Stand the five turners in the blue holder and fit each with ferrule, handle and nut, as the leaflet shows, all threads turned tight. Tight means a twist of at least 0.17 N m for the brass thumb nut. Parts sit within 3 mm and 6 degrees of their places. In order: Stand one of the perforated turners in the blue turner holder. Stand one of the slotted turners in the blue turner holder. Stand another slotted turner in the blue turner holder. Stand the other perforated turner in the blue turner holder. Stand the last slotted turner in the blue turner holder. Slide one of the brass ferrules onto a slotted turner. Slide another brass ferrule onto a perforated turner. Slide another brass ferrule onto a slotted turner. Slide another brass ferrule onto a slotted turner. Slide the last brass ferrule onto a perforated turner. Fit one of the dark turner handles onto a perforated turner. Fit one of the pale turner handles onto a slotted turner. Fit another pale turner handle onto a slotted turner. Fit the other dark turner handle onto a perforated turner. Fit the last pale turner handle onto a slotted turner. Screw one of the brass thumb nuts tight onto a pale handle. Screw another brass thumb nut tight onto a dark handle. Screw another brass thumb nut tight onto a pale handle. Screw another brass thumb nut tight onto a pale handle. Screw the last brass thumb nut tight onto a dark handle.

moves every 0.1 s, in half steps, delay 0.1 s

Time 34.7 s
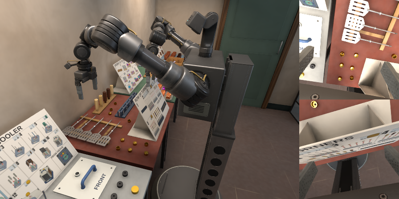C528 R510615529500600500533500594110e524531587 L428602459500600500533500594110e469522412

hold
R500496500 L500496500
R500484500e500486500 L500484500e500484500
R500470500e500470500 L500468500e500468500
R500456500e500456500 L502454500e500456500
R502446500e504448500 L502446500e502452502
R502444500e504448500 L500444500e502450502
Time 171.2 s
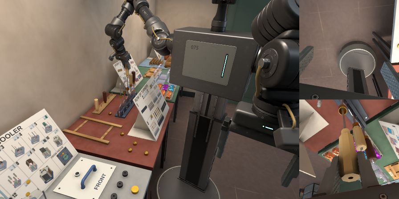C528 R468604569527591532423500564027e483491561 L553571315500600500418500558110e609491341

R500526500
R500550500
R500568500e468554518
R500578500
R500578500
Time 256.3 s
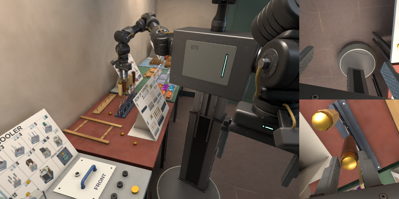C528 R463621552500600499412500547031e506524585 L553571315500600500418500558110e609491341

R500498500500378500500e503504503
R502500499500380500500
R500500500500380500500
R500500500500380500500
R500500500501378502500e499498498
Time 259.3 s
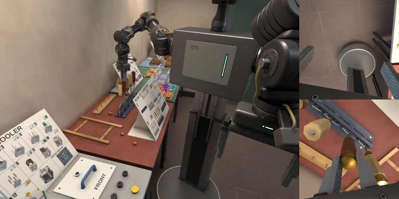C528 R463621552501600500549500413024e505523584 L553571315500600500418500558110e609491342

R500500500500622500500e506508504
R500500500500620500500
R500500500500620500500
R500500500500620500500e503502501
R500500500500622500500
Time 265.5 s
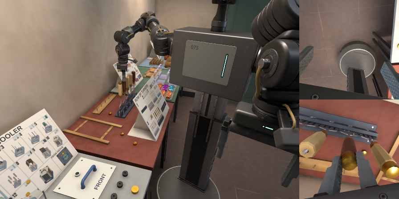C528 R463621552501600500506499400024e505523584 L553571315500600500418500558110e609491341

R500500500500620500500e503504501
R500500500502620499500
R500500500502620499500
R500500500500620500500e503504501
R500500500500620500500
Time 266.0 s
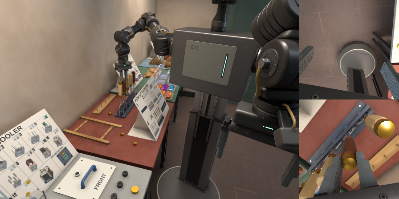C528 R463621552500600499417500445024e506524584 L553571315500600500418500558110e609491342

R500500500500620500500
R500500500500620500500e500504500
R500500500500618500500
R500500500500620500500
R500500500500620500500e500504500
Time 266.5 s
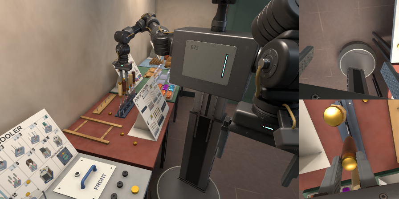C528 R463621552500600499410500544024e506525585 L553571315500600500418500558110e609491341

R500500500500620500500
R500500500500620500500
R501500502500620500500e497504499
R502500499500622500500
R500500500500598500500
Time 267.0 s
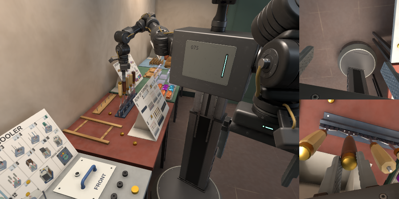C528 R463621552500600500492500600024e506525585 L553571315500600500418500558110e609491342

R500500500500552500500
hold
hold
hold
R500500500500538500500e503506503
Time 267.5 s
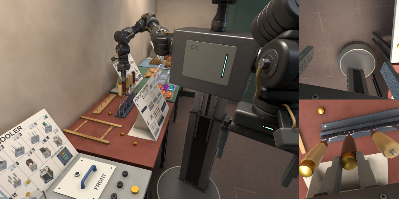C528 R463621552500600500526500597024e506525585 L553571315500600500418500558110e609491341

R500500500500572500500
R500500500500560500500
hold
R500500500500506500500
hold
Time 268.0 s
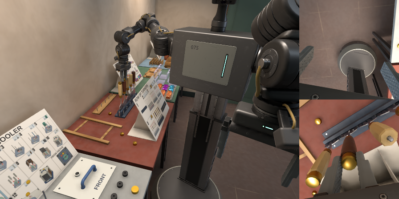C528 R463621552500600500556500583024e506525585 L553571315500600500418500558110e609491341

hold
R500500500500502500515
hold
hold
hold
hold
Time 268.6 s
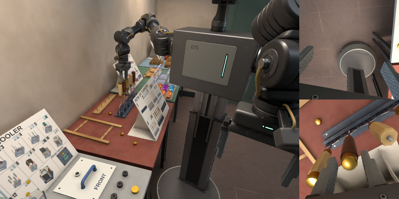C528 R463621552500600500557500582039e506525585 L553571315500600500418500558110e609491341

hold
R500478500e502470493
R498456494500492500500e499442485
R486452473500464500500
R472464449497434499500
R463482435497414499500
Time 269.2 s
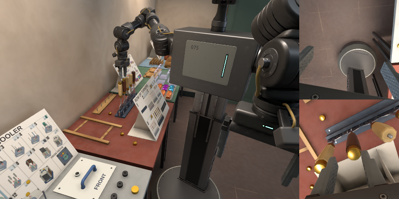C528 R461614548500600500544500590039e505517582 L553571315500600500418500558110e609491342

R461494429497404499500
R464504426497402499500e418514475
R469508424497402499500e414524470
R477514423499402498500
R484520423499404498500e410508455
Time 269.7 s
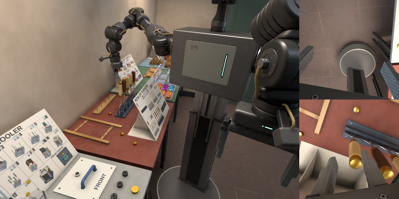C528 R452613530502600499463502593039e485518577 L553571315500600500418500558110e609491342

R494528421499404496500
R502538420498404494500
R510546419498404494500
R518554418498402494500
R525558420498402494500
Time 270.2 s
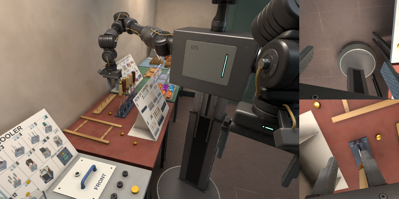C528 R452622510506600501406506533039e462525564 L553571315500600500418500558110e609491342

R529564419497404493500
R534568419495406491500
R540574419494404489500
R544576424492404490500
R548580422492402490500e453594398
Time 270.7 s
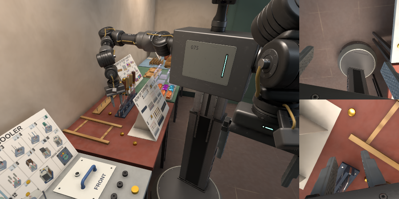C528 R460640490512599504414512450039e442546544 L553571315500600500418500558110e609491342

R551580425491404493500
R555580424489406493500
R564584427488406492500
R566586426488404490500e497584390
R562582432486410492500e506574397
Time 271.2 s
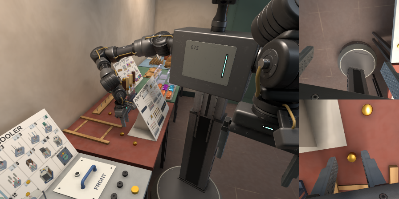C528 R474661470515599507481510402039e435570517 L553571315500600500418500558110e609491342

R557576436486416492500
R549562449489432493500
R539546462492448496500
R522526479495470498500
hold
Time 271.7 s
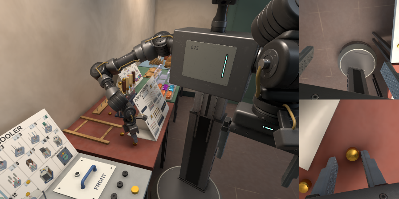C528 R487677457516598508542501409039e438587495 L553571315500600500418500558110e609491342

hold
hold
hold
R500510500
R500522500
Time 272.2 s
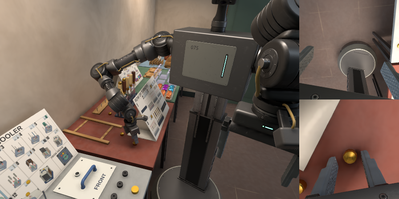C528 R487677457516598508543500410039e439588494 L553571315500600500418500558110e609491342

R500530500
R500528500
R500518500
hold
hold
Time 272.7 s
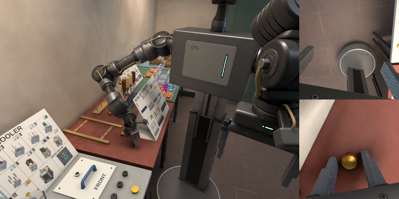C528 R487683457516598508543500410039e440591495 L553571315500600500418500558110e609491342

R500500500500500500461
hold
hold
hold
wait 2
R500476504
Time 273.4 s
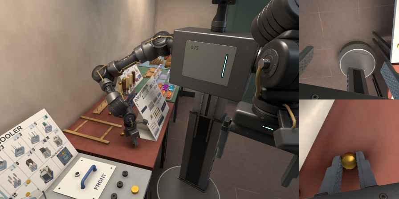C528 R487683457516598508543500410023e440591495 L553571315500600500418500558110e609491342

R495450510497498497500
R481428535494490489500
R468418561490482480500
R461416583488478474500
R463416595485476476500
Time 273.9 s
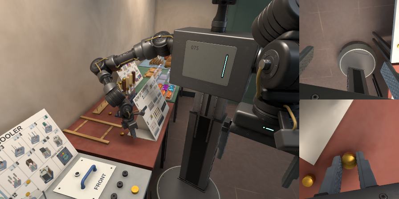C528 R484671463522597505548494413023e436581506 L553571315500600500418500558110e609491342

R473418600483476478500
R482418601483476483500
R492420603482476487500
R499422605482476492500
R506424607483476496500
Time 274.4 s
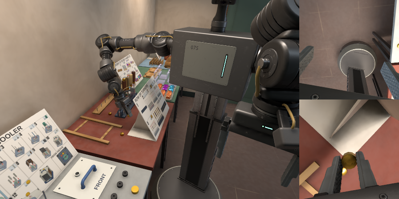C528 R477650488537593498563473427023e440553540 L553571315500600500418500558110e609491342

R509426610485476499500e579382596
R512428611488476502500e590388586
R512430611489476504500
R511430614491474505500
R509432614493472509500
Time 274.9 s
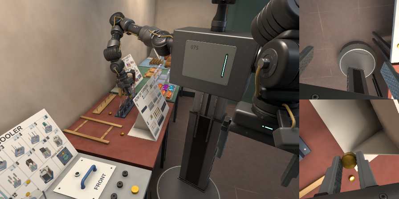C528 R479632515538592495577465446023e461524562 L553571315500600500418500558110e609491341

R503438616496468512500
R496444621499466515500e611424527
R484454628501460519500
R471468626505454524500
R456484628511448530500
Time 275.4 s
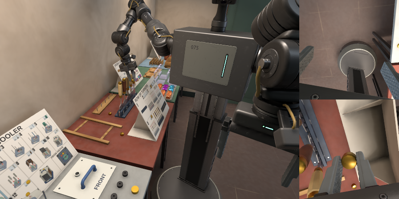C528 R479616545528596500592474471023e489502571 L553571315500600500418500558110e609491341

R448496618515448533500
R453506590515458529500
R462508563515468522500
R478506532509482514500
hold
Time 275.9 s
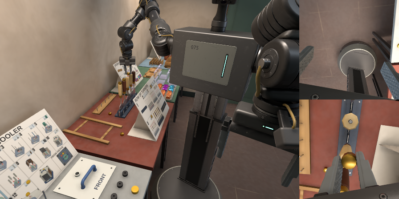C528 R469615571501599516600498507023e505499575 L553571315500600500418500558110e609491341

R497500499
hold
hold
hold
R500502487
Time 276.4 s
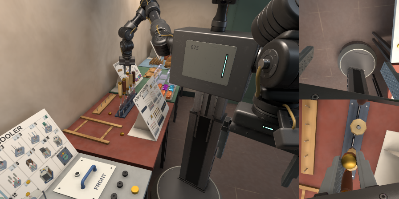C528 R467616573498598518599500510023e506500576 L553571315500600500418500558110e609491341

R501504474502500499500
R501504474
R501504485
R500506494
R501508497e500512506
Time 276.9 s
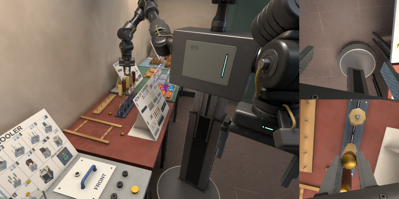C528 R467617568498598519599500510023e502500575 L553571315500600500418500558110e609491341

R500512500
R500514500500508500500
R500510500500546500500
R502504499500590500500
R502502499500614500500e470506494
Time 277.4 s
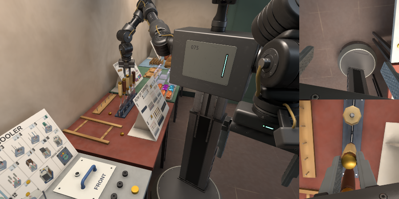C528 R468619568502598518600500490023e500503576 L553571315500600500418500558110e609491341

R502502499500622500500
R502502499500622500500
R502502499500620500500e501516508
R501502497500622500500
R501502497500620500500
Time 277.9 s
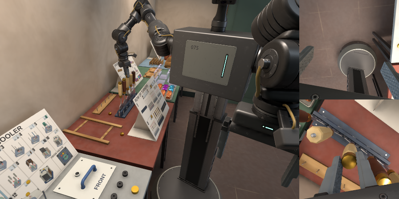C528 R468619568517598508541500409023e496505575 L553571315500600500418500558110e609491341

R501502497500622500500
R499502498499620503500e545528524
R499502498498622501500
R500502500498622501500
R499502498500622500500e564534523
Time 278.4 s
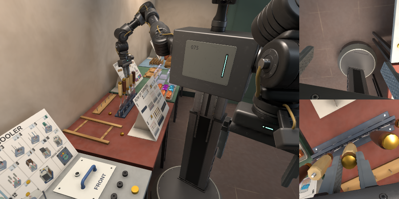C528 R468619568515598489440500420023e504510580 L553571315500600500418500558110e609491341

R499502498500620500500e561520515
R499502498500620500500e529466491
R498502501500622500500e495422470
R498502501500620500500e480418463
R498502501500622500500e478436465
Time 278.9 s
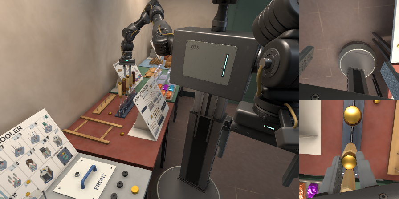C528 R468619568498598482401500513023e513507580 L553571315500600500418500558110e609491341

R498502501500620500500e486456473
R498502501500620500500e478462474
R499502503500620500500e443456462
R500500500500620500500e402452445
R500500500500622500500e395462441
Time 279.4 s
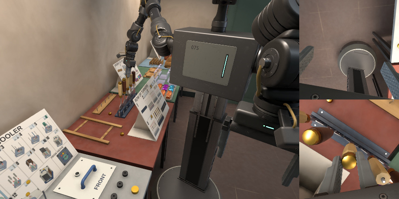C528 R467619568483598493462500592023e506494572 L553571315500600500418500558110e609491342

R498500501500622500500
R501500502500620500500
R503500501501614502500
R503500501499574503500
R500500500500532500500
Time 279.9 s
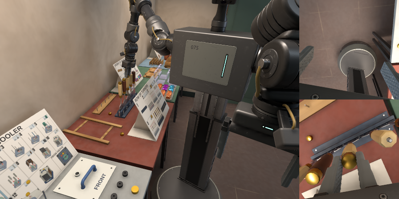C528 R467619568485598511558500581023e488488562 L553571315500600500418500558110e609491341

R498500501500506500500
hold
hold
R500500500500500500513
hold
